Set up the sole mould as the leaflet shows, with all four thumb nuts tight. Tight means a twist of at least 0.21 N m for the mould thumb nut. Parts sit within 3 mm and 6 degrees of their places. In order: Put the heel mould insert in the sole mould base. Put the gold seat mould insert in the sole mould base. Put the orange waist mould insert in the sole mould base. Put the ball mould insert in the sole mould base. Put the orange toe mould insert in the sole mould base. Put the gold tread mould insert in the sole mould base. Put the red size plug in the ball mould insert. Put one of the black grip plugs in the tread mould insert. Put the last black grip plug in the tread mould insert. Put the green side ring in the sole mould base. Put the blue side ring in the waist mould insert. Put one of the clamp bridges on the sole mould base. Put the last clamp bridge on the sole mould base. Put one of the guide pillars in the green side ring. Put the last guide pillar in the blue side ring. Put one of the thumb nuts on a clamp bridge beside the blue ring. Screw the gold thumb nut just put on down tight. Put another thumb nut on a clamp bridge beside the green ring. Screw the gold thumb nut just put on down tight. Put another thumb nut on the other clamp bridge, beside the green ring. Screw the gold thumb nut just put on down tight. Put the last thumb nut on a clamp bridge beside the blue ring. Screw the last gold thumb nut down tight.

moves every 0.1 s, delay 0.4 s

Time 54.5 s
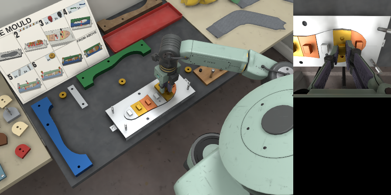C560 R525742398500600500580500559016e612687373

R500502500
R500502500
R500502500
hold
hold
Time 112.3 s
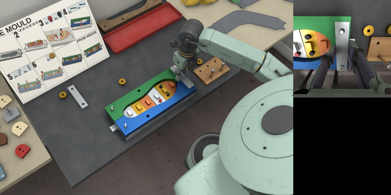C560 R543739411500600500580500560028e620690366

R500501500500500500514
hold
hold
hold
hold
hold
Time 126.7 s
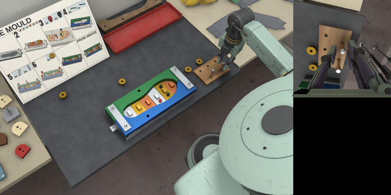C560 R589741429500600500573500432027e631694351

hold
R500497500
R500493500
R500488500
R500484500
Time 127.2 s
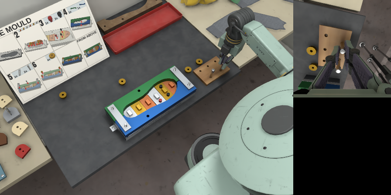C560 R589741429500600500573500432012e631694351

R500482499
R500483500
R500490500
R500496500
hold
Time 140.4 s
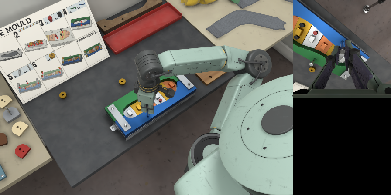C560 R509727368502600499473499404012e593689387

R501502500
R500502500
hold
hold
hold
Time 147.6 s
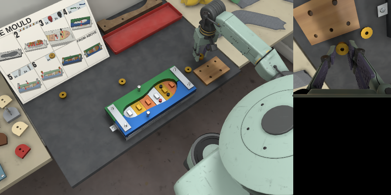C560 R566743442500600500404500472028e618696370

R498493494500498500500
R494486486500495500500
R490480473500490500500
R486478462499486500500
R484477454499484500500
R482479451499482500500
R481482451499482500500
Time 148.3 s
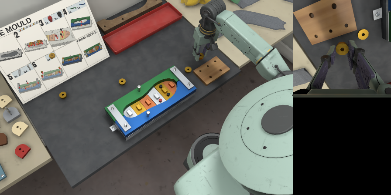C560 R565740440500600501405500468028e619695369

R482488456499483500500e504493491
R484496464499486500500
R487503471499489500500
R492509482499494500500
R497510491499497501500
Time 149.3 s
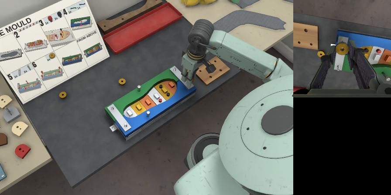C560 R549730403501600501430501429028e625691359

R500504500
R500504500
R500503500
R500502500
R500502500
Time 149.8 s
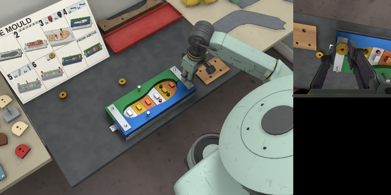C560 R549732403500600500430500428028e625692359

R500502500
R500502500
hold
hold
hold
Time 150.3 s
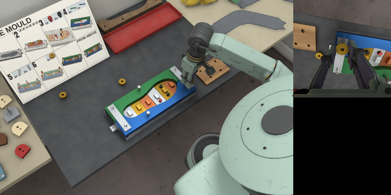C560 R549733403500600500430500428028e626693359

R500504500
R500507500500504500500
R501507500500524500500
R502504501500546500500e500481491
R502501501500557500500e499474488
R502500501500559500500
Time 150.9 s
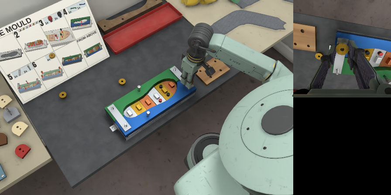C560 R549734403500600500430500428028e626693359

R502500500500559500500
R502500500500559500500e499490495
R501500500500558500500e501499499
R501500499500559500500e501500499
R501500499500560500500e501502499
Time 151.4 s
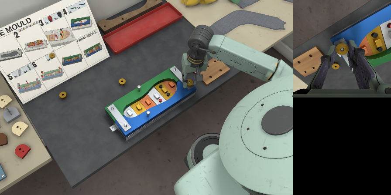C560 R550736403500600500400500499027e626685354

R501500499500558500500e500498498
R500500499500559500500e501501499
R500500499500559500500e500499499
R499500499500559500500e500500500
R499500499500559500500e500501501
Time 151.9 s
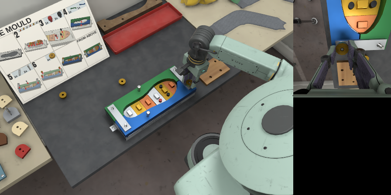C560 R551736402500600500454500589027e626682353

R498500499500558500500e499498500
R498500500500558500500e500501501
R498500500500558500500e499498500
R498499500500558500500e499499501
R498499501501560500500e501505503
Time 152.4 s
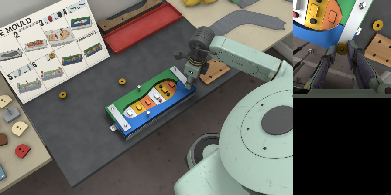C560 R551736401500600500559500581027e626682352

R498499501501560500500e499501502
R498499502500558500500e499500502
R498500502500559500500e499498501
R499500502501560500500e499499501
R499500503501559500500e498496500
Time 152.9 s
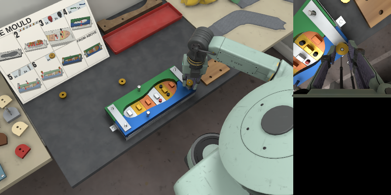C560 R550736401500600500600500495027e626682353

R500500503500559500500e498496500
R500499503500551500514e498493498
R502498501500509500513
R503498500500465500500
R503499500500445500500
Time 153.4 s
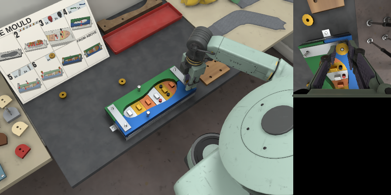C560 R549736402500600500532500405027e625681353

R501500500500441500500
R500500500500440500500e502519508
R500500500500440500500e501510504
R500500500500440500500e501503501
R500500500500440500500e500502501
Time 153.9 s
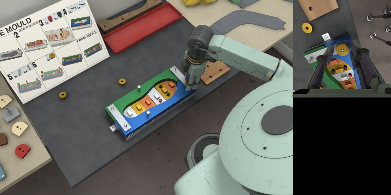C560 R550736402500600500535500406040e626685355

R500500499500440500500e500498499
R500500500500440500500e500502501
R500500500500441500500e500500500
R499500500500441500500e500502501
R500500500500441500500e500497499
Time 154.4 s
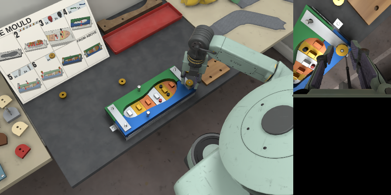C560 R550736402500600500600500491040e627691357

R500500500500441500500e500497499
R500500499500440500500e501498498
R500500499500441500500e501503500
R500500500500440500500e500502501
R500500501500441500500e500497499
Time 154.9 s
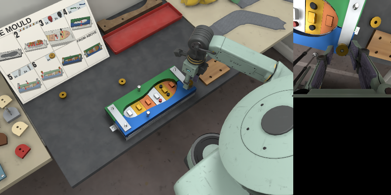C560 R550736402500600500552500585040e626691357

R500500501500441500500e500499500
R500500500500441500500e500500500
R500500500500440500500e500503501
R500500500500441500500e500498499
R500500500500442500500e500502501
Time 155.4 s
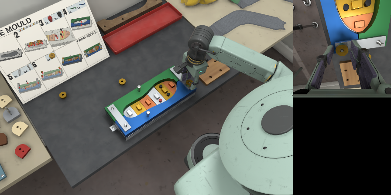C560 R550736402500600500445500584040e626690357

R501500500500441500474e500498499
R500500500500441500500e500504502
R500500500500445500500
R500501500500465500500
hold
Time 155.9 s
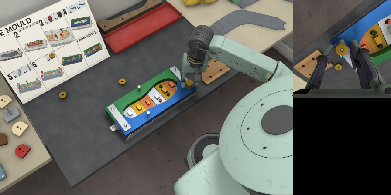C560 R550736402500600500401500488040e627691357

hold
hold
hold
hold
R500501500500525500500
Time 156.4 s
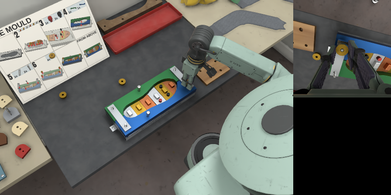C560 R550736402500600500436500423028e627695359

R500502500500550500500e500478490
R500502500500559499500
R500502501500559499500
R500502500500560500500e497474488
R500502500500561500500e498485493
R500502500500560500500e499494497
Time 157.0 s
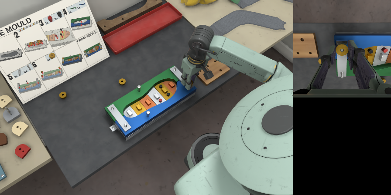C560 R550736402500600500413500450028e627691357

R500502500500560500500e500500500
R500502500500561500500e501505502
R500502500500560500500e500501500
R500502500500560500500e500502501
R500502500500560500500e500501500
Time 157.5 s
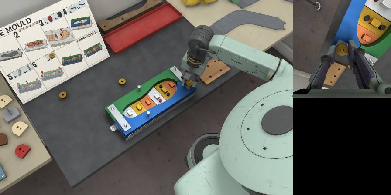C560 R550736402500600500411500545028e625681353

R500502500500561500500e500501500
R500502500500560500500e500502501
R500502500500559500500e499498500
R500502501500560500500e500501501
R500502501500559500500e500499500
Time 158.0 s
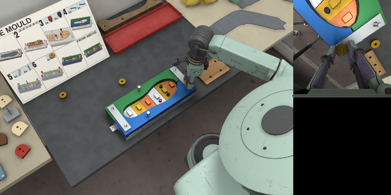C560 R550736402500600500502500600028e626682353

R500502501500560500500e500500500
R500502501500561500500e500501500
R500502501500560500500e500501500
R500502501500560500500e501502501
R500502501500560500500e500498499
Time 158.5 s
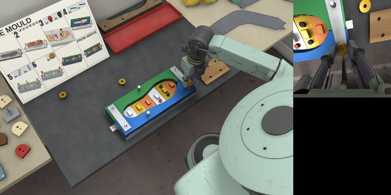C560 R550736402500600500590500543028e625681353

R500502501500560500500e501501500
R500502501500561500500e499496498
R500502501500560500500e500498499
R500501501500553500514e500497498
R500501501500510500512
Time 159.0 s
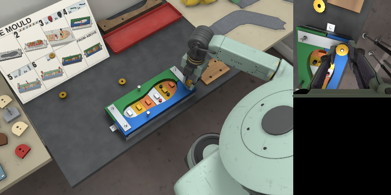C560 R550736402500600500571500430028e625681353

R500501501500466500500
R500500500500444500500
R500500500500441500500
R499500500500441500500e501519509
R499500500500441500500e500510505
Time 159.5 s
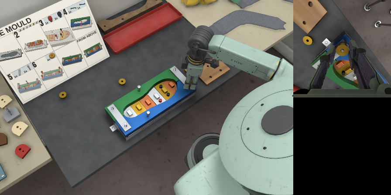C560 R550736402500600500496500400034e625680352

R500500500500439500500e501503501
R500500500500440500500e500501501
R500501500500440500500e501497498
R500501499500441500500e501502500
R500500499500441500500e501500499
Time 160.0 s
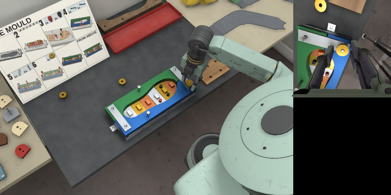C560 R550736402500600500586500450040e627691357

R500499500500440500500e500502501
R500500500500441500500e500498499
R500500500500441500500e500502501
R500500500500441500500e500500500
R500500501500441500500e500499500
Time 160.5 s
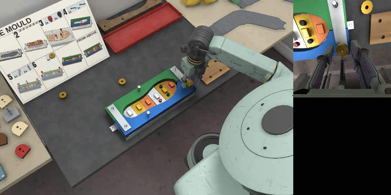C560 R550736402500600500583500556040e627691357

R500500501500440500500e500498499
R500500500500441500500e501502500
R500500500500441500500e500500500
R500500500500440500500e500497499
R501501500500441500500e500501500
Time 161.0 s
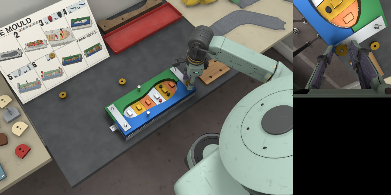C560 R550736402500600500497500600040e627691357

R501500500500441500500e500501500
R500500500500440500500e500502501
R500500499500441500475e500505502
R500500499500440500500e500502501
R500500500500445500500
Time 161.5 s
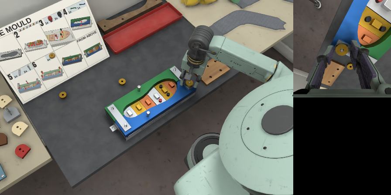C560 R550736402500600500405500531040e627691357

R500500500500465500500
hold
hold
R500500500501500500500
hold
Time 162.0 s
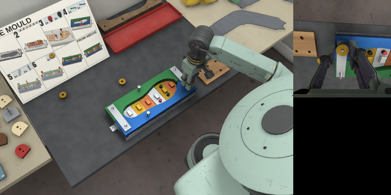C560 R550736402500600500423500437031e627694358

hold
R500501501500525499500e500486495
R500501501500549499500
R500501501500559500500
R500502500500561500500e498474488
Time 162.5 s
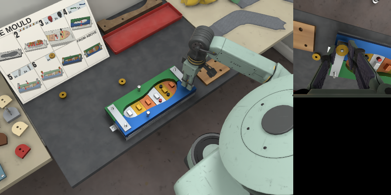C560 R550736402500600500437500422028e627695358

R500502500500560500500
R500502500500560500500e498489495
R500502500500561500500e500499499
R500502500500559500500e500499499
R500502500500560500500e499501501
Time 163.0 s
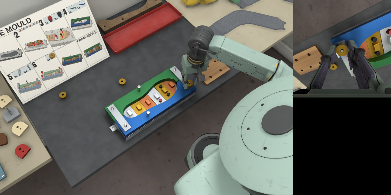C560 R550736402500600500400500491028e626685354

R500502501500559500500e500500500
R500502501500559500500e500501501
R500502500500561500500e500500500
R501502500500561500500e499500500
R501502500500560500500e500502500
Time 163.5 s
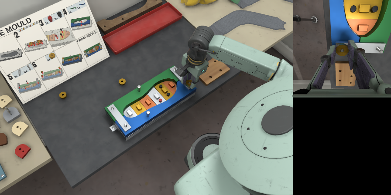C560 R550736402500600500449500586028e626682353

R501502500500560500500e500501500
R500502500500561500500e501504502
R500502500500559500500e501504502
R500502500500559500500e500500500
R500502500500560500500e500502501
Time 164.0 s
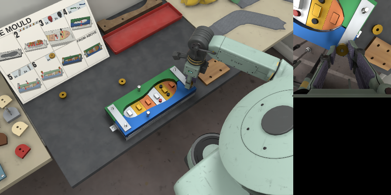C560 R550736402500600500553500585028e626681353

R500502500500560500500e500499499
R500502500500559500500e501501500
R500502500500561500500e501500499
R500502500500561500500e502501499
R500502500500559500500e500497498
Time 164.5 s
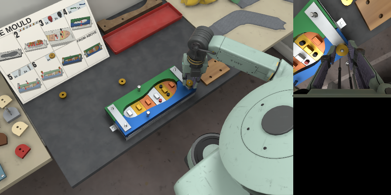C560 R550736402500600500599500488028e626682353

R500502500500560500500e500498499
R500502500500552500514
R500501500500510500512
R500501500500466500500e504518507
R500500500500445501500
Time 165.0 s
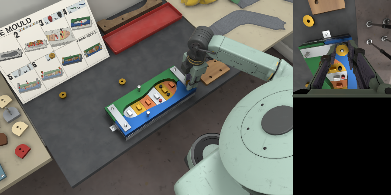C560 R550736402500600500534500406028e625681353

R500500500500440500500
R500500500500441500500
R499500501500440500500e501509504
R500500501500441500500e499498500
R500500500500440500500e500498499
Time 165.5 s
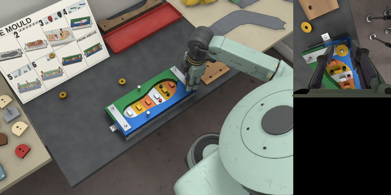C560 R550737402500600500528500404040e626686355

R500500500500442500500e501501500
R500500500500440500500e501501500
R500500499500440500500e500496498
R500501499500440500500e500501500
R500500500500441500500e500502501
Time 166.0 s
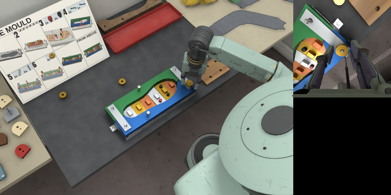C560 R550737402500600500600500493040e627691357

R500500500500441500500e500503501
R500500500500441500500e500496498
R500500500500440500500e500502501
R500500500500440500500e500499500
R499501500500441500500e500504502
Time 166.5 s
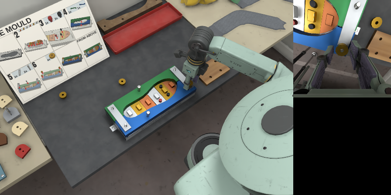C560 R550737402500600500559500581040e627691357

R500500500500440500500e500500500
R500500500500440500500e500498499
R500500500500442500500e499496499
R500500500500440500500e500500500
R500499500500441500500e500502501
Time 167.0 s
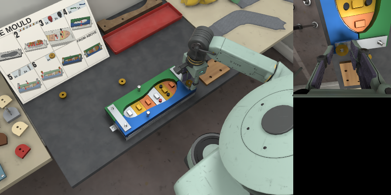C560 R550737402500600500445500583040e627692357

R500500500500441500475e500509504
R500500500500440500500
R500500501500445500500
R500500501500465500500
R500501500500492499500
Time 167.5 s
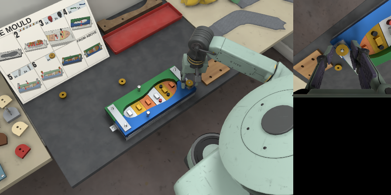C560 R550737402500600500400500498040e627691357

R500501500500523499500e501487495
R500502500500547500500
R500502500500557500500
R501502500500560500500
R500502500500560500500
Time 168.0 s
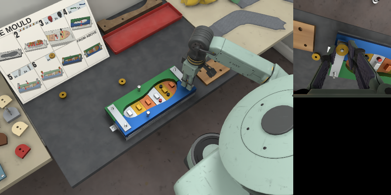C560 R550736402500600500436500423028e626699360

R500502500500560500500e497472488
R500502500500559500500e497479491
R500502500500559500500e499492496
R500502500500558500500e500501500
R500502500500559500500e499498500
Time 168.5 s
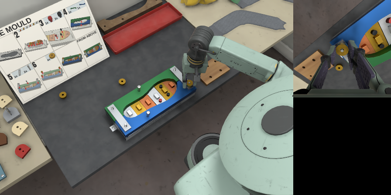C560 R550736402500600500400500501028e626687355

R500502500500559500500e500501501
R500501500500560500500e500500500
R500501500500559500500e500501500
R500501500500559500500e500502501
R500501500500559500500e499499500
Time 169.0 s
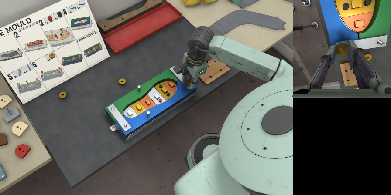C560 R550737402500600500455500590028e626682353

R500501500500556500500e500502501
R500501501500537500500e501505502
R501501501499514500500
hold
hold
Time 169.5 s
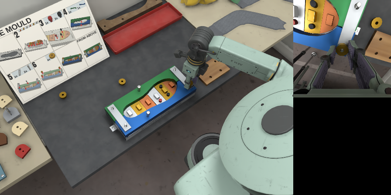C560 R550737402500600500567500574028e626682353

R501500500500525500500e499494497
R501500500500550500500e499496498
R501500499500558499500e501499499
R501500499500555500500e500500500
R501500501500535500500
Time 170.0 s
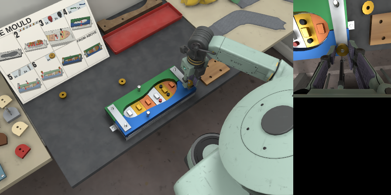C560 R550737402500600500588500548028e626683353

R501500500
R501500499500503499500
hold
hold
R501500499499500500515
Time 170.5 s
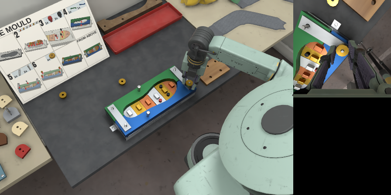C560 R550737402499600501593501464028e626682353

hold
hold
hold
hold
hold
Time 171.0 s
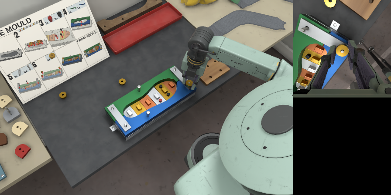C560 R550737402500600501592501462028e626681352

hold
hold
R500490500
R500479500500499500500
R500472502500494500500
R500471505500488500506
